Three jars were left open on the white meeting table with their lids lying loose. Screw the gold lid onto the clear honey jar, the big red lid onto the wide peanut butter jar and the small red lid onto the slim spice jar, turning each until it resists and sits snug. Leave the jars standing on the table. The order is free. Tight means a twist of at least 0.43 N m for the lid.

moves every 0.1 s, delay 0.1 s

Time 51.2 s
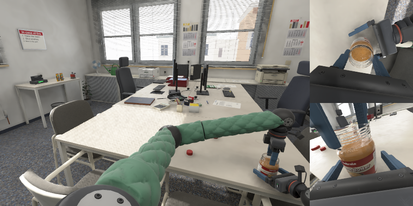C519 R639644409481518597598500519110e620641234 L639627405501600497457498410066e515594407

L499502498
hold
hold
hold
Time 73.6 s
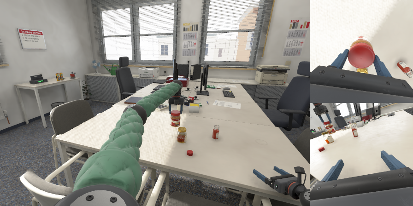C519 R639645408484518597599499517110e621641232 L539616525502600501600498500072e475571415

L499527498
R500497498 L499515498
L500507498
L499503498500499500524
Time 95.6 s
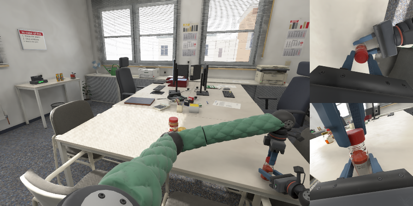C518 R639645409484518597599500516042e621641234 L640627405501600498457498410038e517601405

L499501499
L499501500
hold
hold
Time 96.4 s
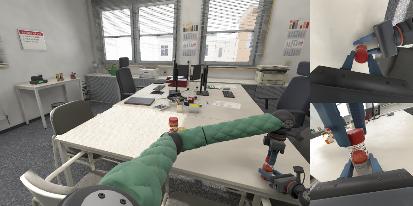C518 R639645409484518597599499516042e621641234 L640627405501600498457498410038e517601405

hold
hold
L499500499
hold
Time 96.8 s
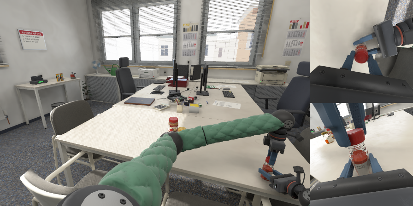C518 R639645409484518597599499516042e621641234 L640627405501600498457498410038e517601405

hold
hold
L500501500
hold
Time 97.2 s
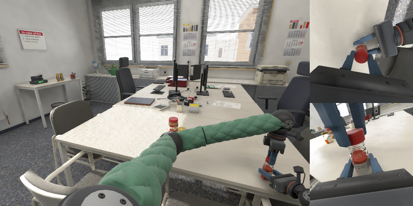C518 R639645409484518597599499516042e621641234 L639627405501600498457498410038e517601405

L499501501
L498500501
L497501500
hold
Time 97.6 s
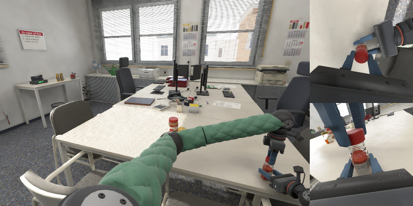C518 R639645409484518597599499516042e621641234 L639627406501600497457498410038e517601405

L498501498
L499500498
L500500497
hold
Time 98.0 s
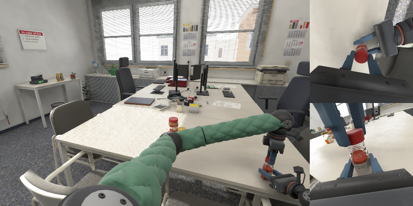C518 R639644409484518597599499516042e621641234 L639628405501600498457498410038e517601405

L501499498
L500499500
L499501500
R499498499 L499501500
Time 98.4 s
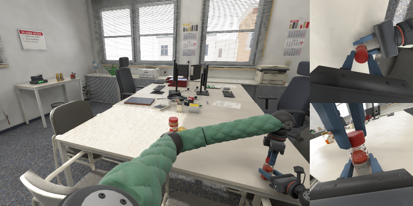C518 R639644409484518597599500516042e621641233 L639628405501600498457498410038e517601405

L499501499
hold
L499499499
hold
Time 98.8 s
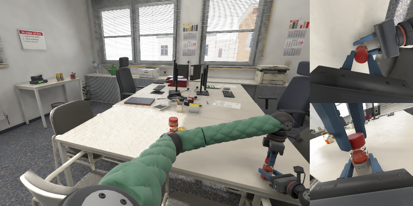C518 R639644409484518597599500516042e621641233 L639629405501600498457498410038e516602405

hold
hold
L500499499500505500500
L500500499500514500500
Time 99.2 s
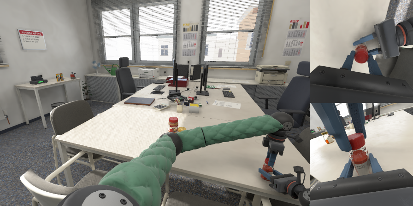C518 R639645409484518597599500516042e621641233 L639629405501600498457498410038e516602405

L500500498500525500500
L500500499500533500500
L500501499500538500500
L499502499500539499500
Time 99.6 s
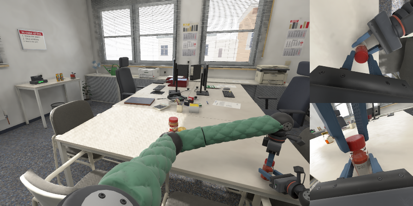C518 R639644409484518597599499516042e621641233 L639630406500600497431498427038e516601405

L499502499500539499500
L500502499500540500500
L500502499500539500500
L500502498500538500500
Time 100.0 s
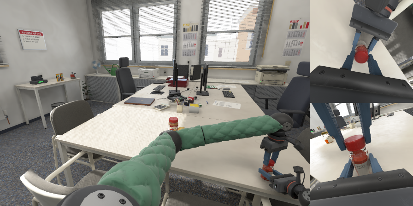C518 R639645409484518597599499516042e621641234 L639630406499600497403498475038e516599406

L499501499500539500500
L499501499500539500500
L499501499500539500500
L499501499500539500500
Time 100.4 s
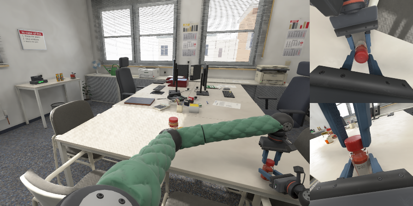C518 R639645409484518597599499516042e621641234 L640630407498600498403498523038e516597407

L499501499500539500500
L499501499500539500500
L499501499500539500500
L499501499500539500500
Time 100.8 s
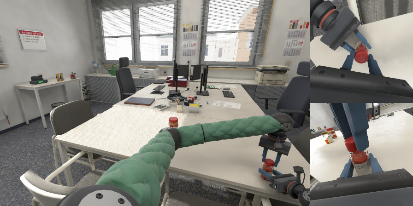C518 R639645409485518597599499516042e621641234 L640630407498600500434499575038e515596407

L499501499500539500500
L499500499500539500500
L499501499500539501500
L499501499500539501500
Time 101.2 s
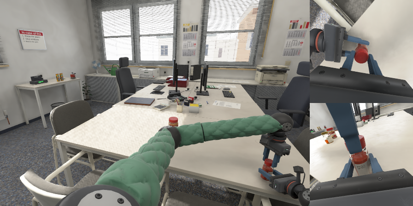C518 R639645409485518597599499516042e621641234 L640631407498600501476499597038e515595408

L499501499500539500500
L499501499500539500500
L499501499501539501500
L499501499501539501500
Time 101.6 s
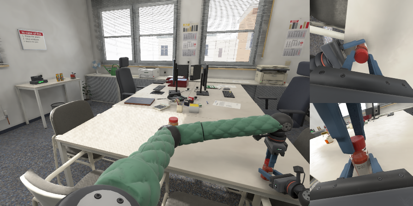C518 R639645409485518597599499516042e621641234 L641631406499600502537499593038e515593408

L499500499500539500500
L499501499500539500500
L499501499501540500500
L499501499501540500500
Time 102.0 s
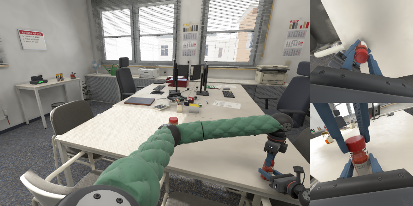C518 R639645409484518597599499516042e621641234 L641631406501600502580498560038e514592408

L499501499501539501500
L499501499501539501500
L500501499501540500500
L499500499500539500500
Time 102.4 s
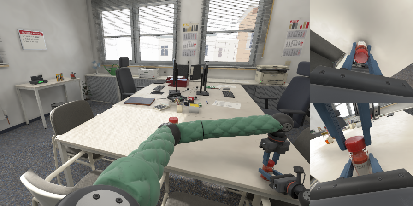C518 R639645409484517597599500516042e621641234 L641631405502600502600498508038e514591409

L499500499501534500500
L499501499501528500500
L500501499501522500500
R499498498500499500500 L500501499501517500500
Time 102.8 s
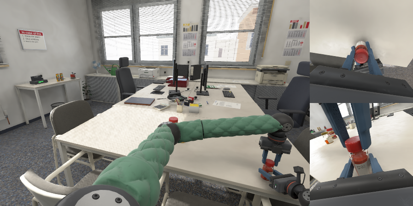C518 R639644409485517597599499515042e621641233 L640631405503600501592498461038e514590409

L499500499501511500500
hold
hold
L500500500500501500500
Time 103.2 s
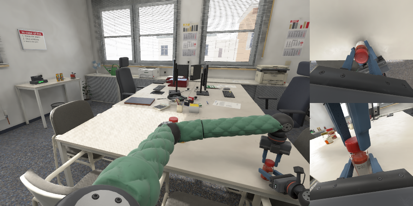C518 R639644409485517597599499515042e621641233 L640631405503600501584498447038e514589409

L500501499500506500500
L499501499501512500500
L499501499501515500500
L499501500500515500500
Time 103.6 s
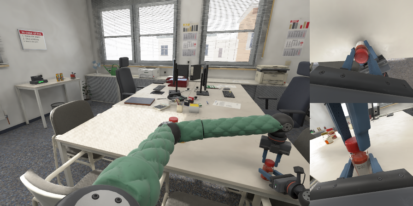C518 R639645409485517597599500515043e621641233 L640631405503600501580498441038e514589409

L499501499500511500500
L499501499
L499501499501503500500
hold
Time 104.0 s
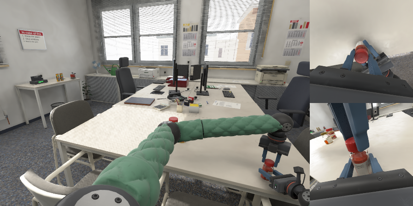C518 R639645409486517597599499515043e621641233 L640631405503600500573498431038e514589409

hold
R498498499500498500519
hold
hold
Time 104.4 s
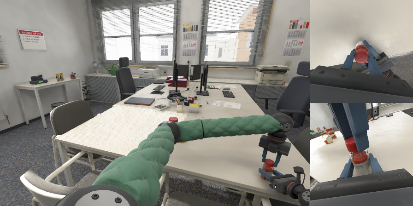C518 R639645409486517597599499515042e621641233 L640631405503600500572498431038e514589409

hold
R500497498500499500540 L499500499
R500497498500499500540 L500491498
R500497498500500500528 L500480498
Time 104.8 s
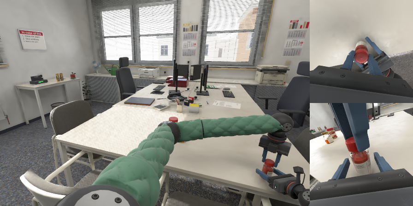C518 R639645409484517597599499516083e621641234 L640631405503600500571498429038e514589409

L499465500
L497456505500499500500
L493461521500497500500
R499497498 L489475539500495500500
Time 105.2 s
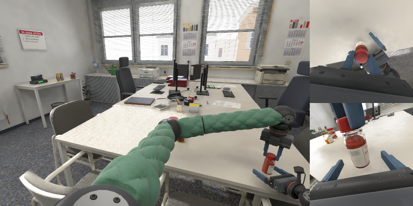C519 R639645409484518597599500516110e621641233 L640622405503600501571498429038e514585409

R500493494 L485489551500493500500
R501486489 L484495552500493500500e494494503
R503479482 L483497552500493500500
R503476479 L484496552501493500500
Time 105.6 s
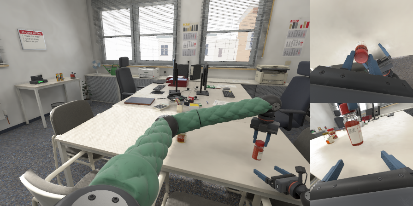C519 R639642407484518597599500516110e623640231 L635614424502600500577498436038e511581411

R503474477 L484497552501493500500
R503475478 L483499553501493500500
R504476478 L482499553501493500500
R505475477 L480499554501493500500
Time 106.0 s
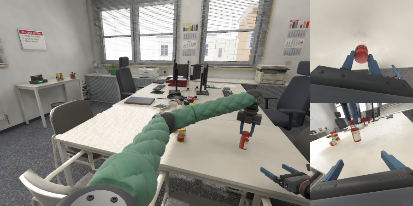C518 R641633399484518597599499516110e630638223 L628613446502600500582498443038e508579412

R505478479 L482497551501493500500e512494498
R504480482 L482495553500493500500
R501488489 L484495551500494500500
L484498552501493500500
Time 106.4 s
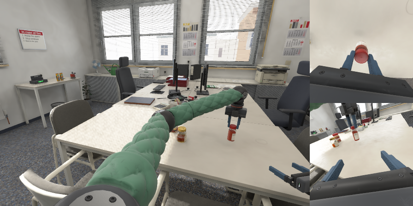C518 R643624391484518597599499516110e635635215 L621613468502600500588498452038e508576412

L484498552501493500500
L484499551501493500500
L485506545501494500500
L489516533502495500500
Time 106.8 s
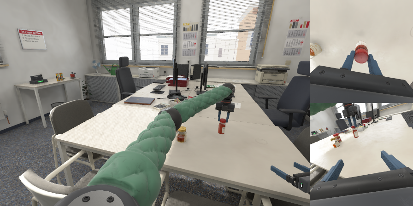C519 R643623390484518597599499516110e636635214 L615613490502600500592498461038e517572410

L492526519
L495532506501499500500
L497531498e521511491
L499523497
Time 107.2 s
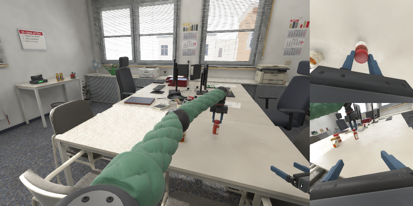C519 R643623390484517597599499516110e636635214 L611623500502600501594499465038e523574408

L499512498
L499506497500500499526
L499503497
L499503497500500500500
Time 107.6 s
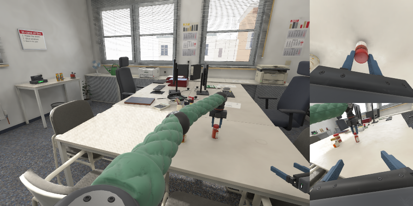C518 R643624390484517597599499516110e636635214 L611630501502600501594499465038e524576407

hold
hold
L498497497
hold
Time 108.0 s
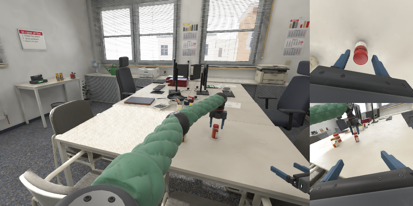C519 R643624390484518597599500516110e635635214 L611632500502600501594499465064e524577407

hold
hold
hold
L498489497
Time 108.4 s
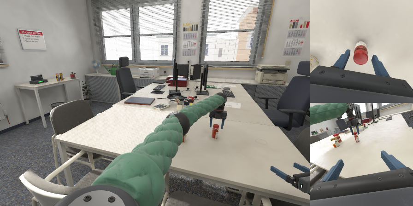C519 R643624390484517597599499516110e636635214 L611632501502600501594499465064e524577407

L498479498
L499466496
L498458492500500500518
L491455484
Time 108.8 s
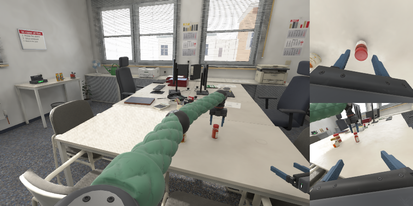C519 R643624390484517597599499516110e636635214 L611625500502600501594499465064e523574408

L483459476500500500531
L477466468e460500511
R499498499 L477473464500500500509
L481479469
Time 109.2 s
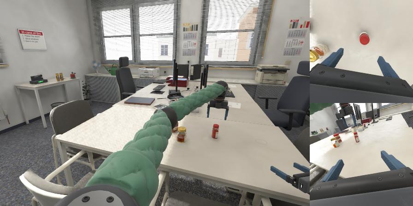C518 R643624390484517597599499516110e636635214 L607610494502600502594499465101e507571413

L488485478
L494492488
R500499499
hold
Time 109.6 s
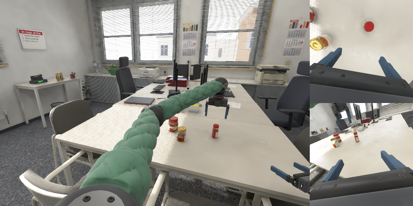C518 R643623390484517597599499516110e636635214 L600603483502600502594499465110e495571415

R500497498
hold
hold
R499498499 L499497498
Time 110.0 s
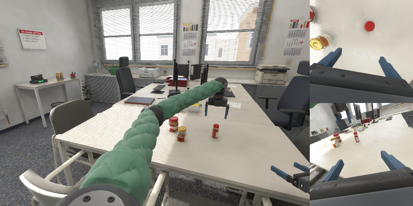C519 R643623390484517597599499516110e636635214 L600603483502600502594499465110e495571415

hold
L499498499
R499498498
hold
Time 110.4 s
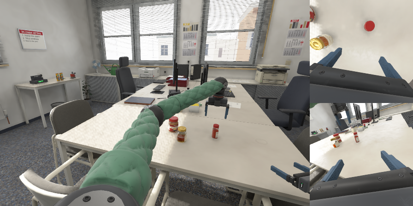C519 R643623390484517597599499516110e636635214 L600603483502600502594499465110e495571415

L500498498
hold
hold
hold
